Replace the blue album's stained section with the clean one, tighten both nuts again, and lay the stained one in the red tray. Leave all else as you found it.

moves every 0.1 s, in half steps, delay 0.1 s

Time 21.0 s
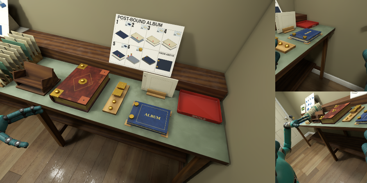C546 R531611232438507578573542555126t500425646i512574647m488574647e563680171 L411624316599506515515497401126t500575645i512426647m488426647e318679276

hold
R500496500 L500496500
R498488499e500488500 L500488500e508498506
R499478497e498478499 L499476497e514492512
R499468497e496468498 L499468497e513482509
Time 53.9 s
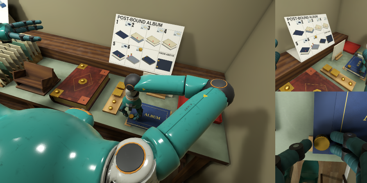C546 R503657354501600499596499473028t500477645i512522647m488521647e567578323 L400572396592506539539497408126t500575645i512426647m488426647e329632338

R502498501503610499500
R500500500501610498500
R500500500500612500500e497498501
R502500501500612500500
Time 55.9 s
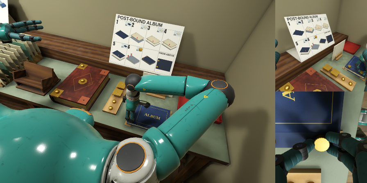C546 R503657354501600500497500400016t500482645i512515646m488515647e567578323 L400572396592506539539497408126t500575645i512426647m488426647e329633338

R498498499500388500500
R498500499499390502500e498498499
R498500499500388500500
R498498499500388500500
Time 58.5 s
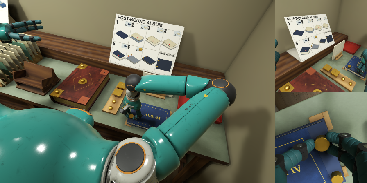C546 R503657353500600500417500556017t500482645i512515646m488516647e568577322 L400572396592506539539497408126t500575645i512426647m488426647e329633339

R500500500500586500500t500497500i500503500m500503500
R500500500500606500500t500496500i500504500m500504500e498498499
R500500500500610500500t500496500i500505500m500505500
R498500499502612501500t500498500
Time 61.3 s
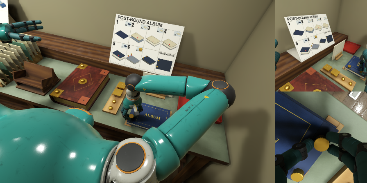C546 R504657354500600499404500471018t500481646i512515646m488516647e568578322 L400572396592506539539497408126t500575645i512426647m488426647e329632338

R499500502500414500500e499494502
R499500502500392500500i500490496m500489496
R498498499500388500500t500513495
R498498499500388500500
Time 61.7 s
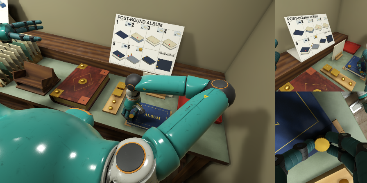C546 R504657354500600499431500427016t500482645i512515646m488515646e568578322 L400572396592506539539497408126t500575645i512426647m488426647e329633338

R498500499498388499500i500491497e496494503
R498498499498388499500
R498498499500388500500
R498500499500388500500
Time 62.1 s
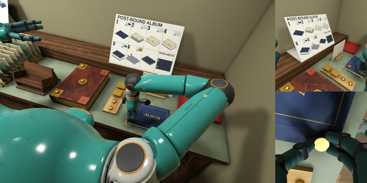C546 R503657354501600499507499400016t500482645i512514646m488515646e567578323 L400572396592506539539498408126t500575645i512426647m488426647e329632338

R498498499500388500500e499496502
R499498497498388499500
R499500497498388499500
R499500497499388502500
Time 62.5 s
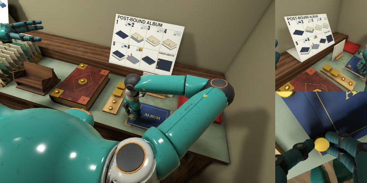C546 R503657354501600500585499447015t500482645i512514646m488515646e567578323 L400572396592506539539497408126t500575645i512426647m488426647e329633338

R499498497499388502500e502496496
R499498497500388500500
R499500497498388499500
R501500498498388499500e500496500
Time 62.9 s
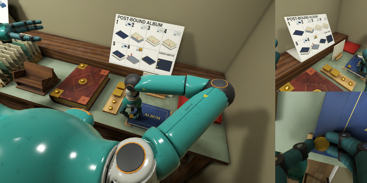C546 R503657354501600500599499517015t500482645i512515646m488515646e567578323 L400572396592506539539497408126t500575645i512426647m488426647e329632338

R501500498500388500500
R501498498500390500500
R501498498498388499500
R501500498498388499500e501496498
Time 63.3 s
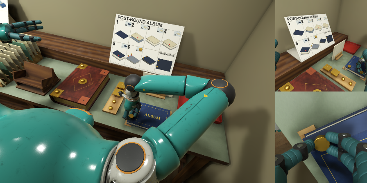C546 R503657353501600500545499589015t500482645i512515646m488515646e567578323 L400572396592506539539497408126t500575645i512426647m488426647e329633338

R501500498499388502500
R503500499499388502500
R502500501498388499500
R502498501498390499500e499494502
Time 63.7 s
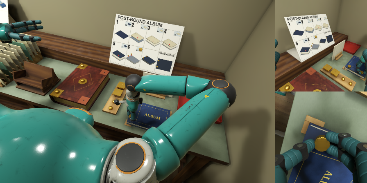C546 R503657353500600500474500596015t500483645i512515646m488515646e568577322 L400572396592506539539497408126t500575645i512426647m488426647e329632338

R500500500500396500500
R500500500500434500500
hold
hold
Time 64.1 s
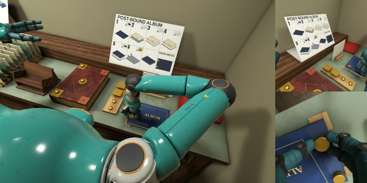C546 R503657353500600500418500558015t500483645i512515646m488515646e568577322 L400572396592506539539497408126t500575645i512426647m488426647e329633338

hold
R500498500
R500494500
R500492500
R500492500
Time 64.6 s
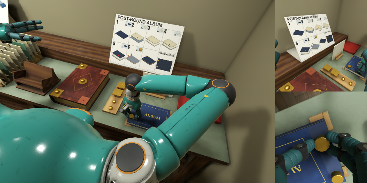C546 R503656353500600499418500557015t500482645i512515646m488515646e568577322 L400572396592506539539497408126t500575645i512426647m488426647e329632338

hold
R500498500
hold
hold
R511482497
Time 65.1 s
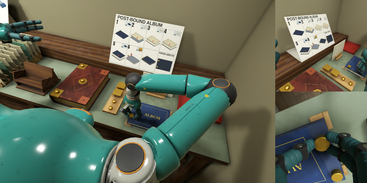C546 R503655353500600500418500557015t500483645i512515646m488515646e568576322 L400572396592506539539497408126t500575645i512426647m488426647e329632338

R524466492500504500500
R553472480502526501500
R579490469500556500500
R595500464500584500500e545484406
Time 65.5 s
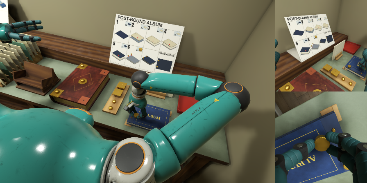C546 R512650350500600500426500568015t500483645i512515646m488515646e572573315 L400572396592506539539497408126t500575645i512426647m488426647e329632338

R600502464500602500500
R600502464500610500500
R601502462500612500500
R601502462501610498500
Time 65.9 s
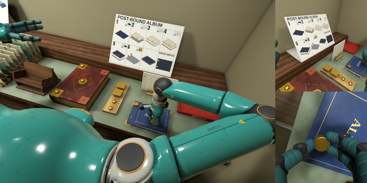C546 R533651343499600500493500600015t500483645i512515646m488515646e581571293 L400572396592506539539497408126t500575645i512426647m488426647e329633338

R600502464499610497500
R600502464498612499500
R600502464500612500500
R600502464501610498500
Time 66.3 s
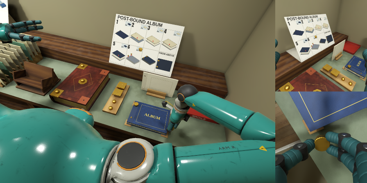C546 R555651335500600500570500572015t500483645i512515646m488515646e584569273 L400572396592506539539497408126t500575645i512426647m488426647e329633338

R599504466501610498500
R594516468500612500500
R583528471500608500500
R553544480499590497500
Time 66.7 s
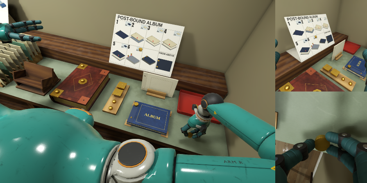C546 R576654328500600500600500496015t500483645i512515646m488515646e582568260 L400572396592506539539497408126t500575645i512426647m488426647e329633338

R522552493501566498500
R502544501501534498500
R499528502501512498500t500509496i500492497m500492497
R497512501t500503499i500497499m500497499
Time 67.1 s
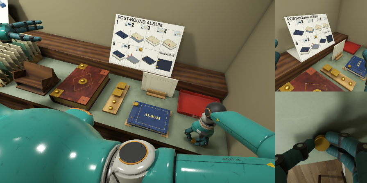C546 R581663327500600500590500457015t500483645i512515646m488515646e583569260 L400572396592506539539497408126t500575645i512426647m488426647e329632338

Rt500499500i500501500m500501500
Rt500498500i500502500m500502500
R500502500t500497500i500504500m500503500
Rt500496500i500504500m500504500
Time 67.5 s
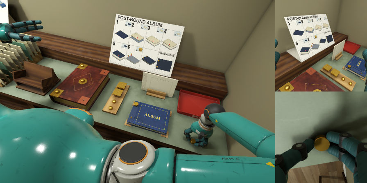C546 R580664326501600500590500457019t500481645i512517647m488517647e583570261 L400572396592506539539497408126t500575645i512426647m488426647e329632338

Rt500491500i500510500m500509500
Rt500490501i500508500m500510500
Rt500490501m500509500
Rt500492501m500506500
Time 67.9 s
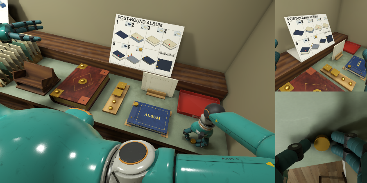C546 R580664326501600500590500457034t500474645i512525647m488525646e583570261 L400572396592506539539497408126t500575645i512426647m488426647e329632338

Rm500501500
Rm500498500
Ri500499500
Rt500498500
hold
R500498500t500499500
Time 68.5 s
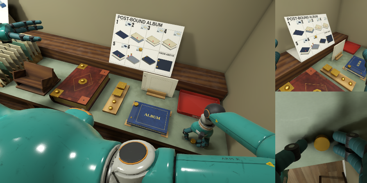C546 R580664326500600500590500457039t500470645i512526647m488526646e583570261 L400572396592506539539497408126t500575645i512426647m488426647e329633338

R500480500t500505499i500497499m500497499
R499456502500504500500t500507499i500496499m500495499
R488442510500522500500t500506499i500498499m500497499
R475442518500544500500t500500501i500502500m500502500
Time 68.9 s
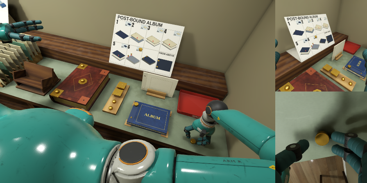C546 R580658327500600500589500454032t500474644i512523646m488523646e583569259 L400572396592506539539497408126t500575645i512426647m488426647e329632338

R457460531500560500500t500497501i500505501m500505501
R442484542500566500500t500496501i500505501m500505501
R435496547500570500500
R435498547500572500500
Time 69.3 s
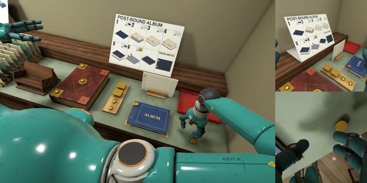C546 R570651334501600500560499420038t500472645i512527646m488527646e583569263 L400572396592506539539497408126t500575645i512426647m488426647e329632338

R436500545500572500500i500501500m500501500
R436500545502572501500e502506562
R434500544502574501500
R433498546500576500500
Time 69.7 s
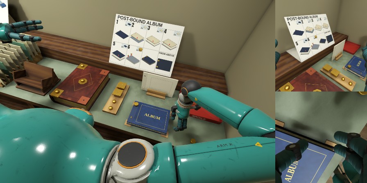C546 R556651344501600500511500401040t500471645i512528647m488528646e584571276 L400572395592506539539498408126t500575645i512426647m488426647e329632338

R435502547500578500500
R435498547502578501500t500499500i500501500m500501500
R436498545502580501500
R436500545500580500500e481506571
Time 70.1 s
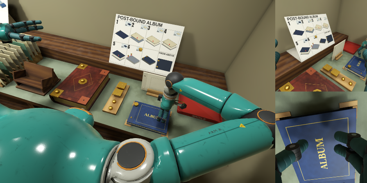C546 R541650353500600500455500411040t500471645i512528647m488528646e582574292 L400572396592506539539497408126t500575645i512426647m488426647e329632338

R436500545500582500500e473502574
R436500545502584501500
R435496547502586501500
R434502544500586500500
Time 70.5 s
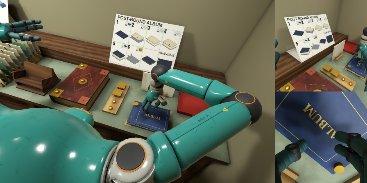C546 R527650363500600500412500453041t500470645i512529647m488529646e577575307 L400572396592506539539498408126t500575645i512426647m488426647e329632338

R434498544500588500500
R437500544502588501500e458500559
R449500537502578501500
R464498526502560501500
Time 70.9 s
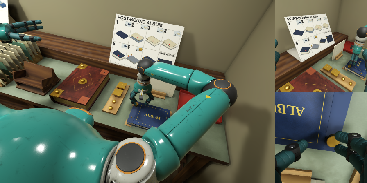C546 R513650373500600500401500515041t500470645i512529647m488529646e568577322 L400572396592506539539497408126t500575645i512426647m488426647e329632338

R479500514500534500500
R493500505500512500500
hold
hold
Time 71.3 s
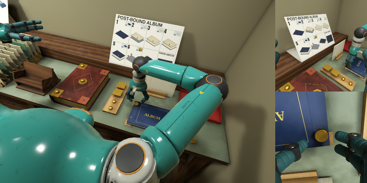C546 R510650375500600499407500537041t500470645i512529647m488529646e564577326 L400572396592506539539497408126t500575645i512426647m488426647e329632338

R501518498
R501534498t500504499i500497499m500497499
R501538498t500503500i500497500m500497500
R502530501503500499500t500504500
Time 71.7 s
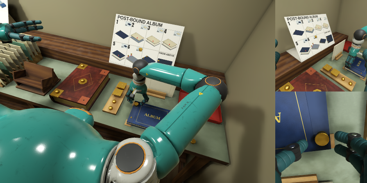C546 R510655375500600500407500536039t500472645i512528646m488528646e564579327 L400572396592506539539497408126t500575645i512426647m488426647e329632338

R500518500t500509498i500493499m500493499
Rt500501500i500499500m500499500
Rt500507499i500494499m500495499
Rt500501502i500498501m500498501
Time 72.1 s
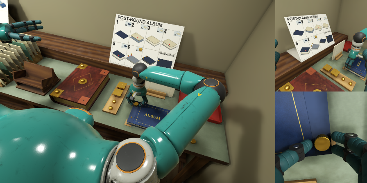C546 R510658375500600501407500536029t500477644i512523646m488523646e564581327 L400572396592506539539497408126t500575645i512426647m488426647e329632338

Rt500509501i500489501m500490501
Rt500500501i500500501m500499501
Rt500505498i500496499m500496499
Rt500510496i500493497m500493497
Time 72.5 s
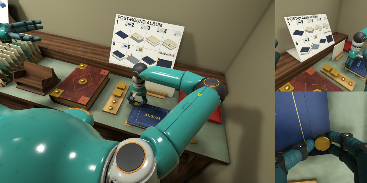C546 R510658375500600501407500536021t500481645i512519647m488519647e564581327 L400572396592506539539497408126t500575645i512426647m488426647e329632338

Rt500517493i500487495m500488495
Rm500489496
Rm500491497
Rm500490497
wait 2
R499500502500486500500
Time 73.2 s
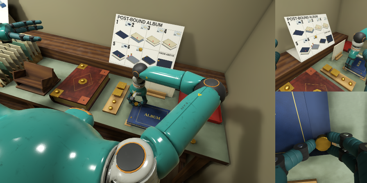C546 R510658375500600501407500536016t500484645i512517646m488516646e564581327 L400572396592506539539497408126t500575645i512426647m488426647e329632338

R499500502500470500500
R499500502500452500500
R499500502498434499500
R498500504498414499500
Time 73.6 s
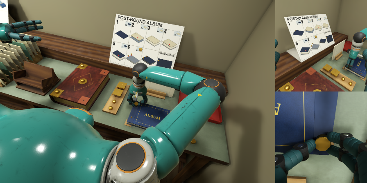C546 R510658375500600501401500510016t500484645i512517646m488516646e564581327 L400572396592506539539497408126t500575645i512426647m488426647e329632338

R496500503498398499500t500512495i500491497m500493497e498496504
R496498503500390500500t500514494i500490496m500492497
R496498503500388500500t500515494m500491497
R495500502500388500500
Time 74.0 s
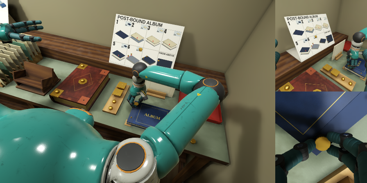C546 R510658376500600500421500439016t500484645i512517646m488516645e564581328 L400572396592506539539497408126t500575645i512426647m488426647e329633338

R496500500500388500500i500489496
R496498500500388500500
R494500499501388498500e496496503
R494500499501388498500
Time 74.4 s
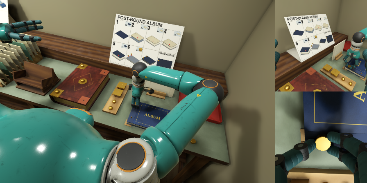C546 R509658376500600500492500400015t500484645i512517646m488516646e564583328 L400572396592506539539497408126t500575645i512426647m488426647e329632338

R495498497498388499500
R496500498498388499500
R497500496500388500500
R497498496500388500500
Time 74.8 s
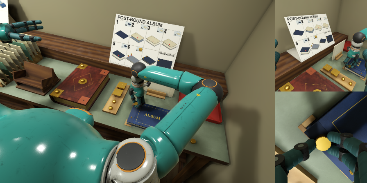C546 R509658376500600500575500434015t500484645i512517646m488516646e564583328 L400572396592506539539497408126t500575645i512426647m488426647e329632338

R497500496498388499500e500496500
R500500496498388499500
R500498496500388500500
R500500496500388500500
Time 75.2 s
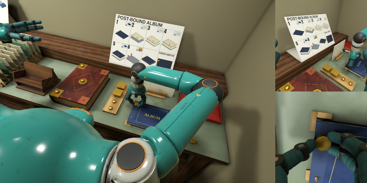C546 R509658375501600500600499501015t500485644i512518646m488516646e564583328 L400572396592506539539497408126t500575645i512426647m488426647e329632338

R502500496500390500500
R501500498500388500500e502496496
R503500499500388500500
R503500499498388499500
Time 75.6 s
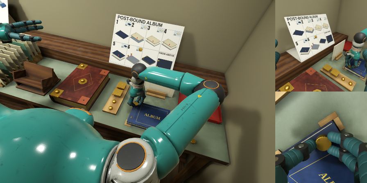C546 R509658375500600501567499575015t500485644i512518646m488517646e564583327 L400572396592506539539498408126t500575645i512426647m488426647e329632338

R502500501499388497500
R502500501500388500500
R502500501500390500500
R501498503500388500500
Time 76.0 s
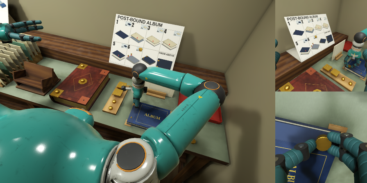C546 R510658375500600501490499599015t500485644i512517646m488517646e565583326 L400572396592506539539497408126t500575645i512426647m488426647e329632338

R501498503498396499500e499496502
R501500503498434499500
hold
hold
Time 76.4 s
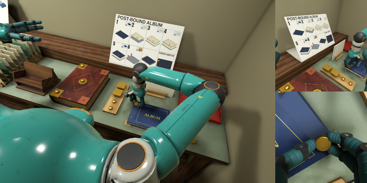C546 R510658375500600500435500576015t500485645i512517646m488517646e565583326 L400572396592506539539497408126t500575645i512426647m488426647e329633338

hold
R499500502500498500500t500507497i500494498m500495498
R499500502500504500500t500499500i500499500m500499500
R497500501502544501500t500499500i500502500m500502500
R498500499502588501500t500498500i500503500m500503500
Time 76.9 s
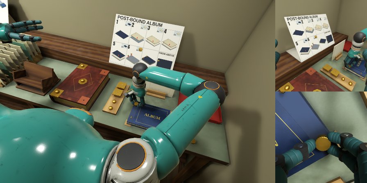C546 R510658375500600500439500579018t500482645i512517646m488517646e565584326 L400572396592506539539497408126t500575645i512426647m488426647e329632338

R500500500500608500500t500498500i500504500m500504500e499494502
R500500500500612500500
R498500499500612500500
R498500499502612501500i500499500
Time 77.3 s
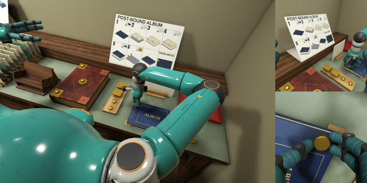C546 R510658375500600501503499600023t500480645i512521646m488520646e565583327 L400572396592506539539497408126t500575645i512426647m488426647e329633338

R500500500502612501500t500498500i500500501
R500500500502610501500e497494501
R499500502500612500500t500498500i500501500m500501500
R499500502499612502500t500498500
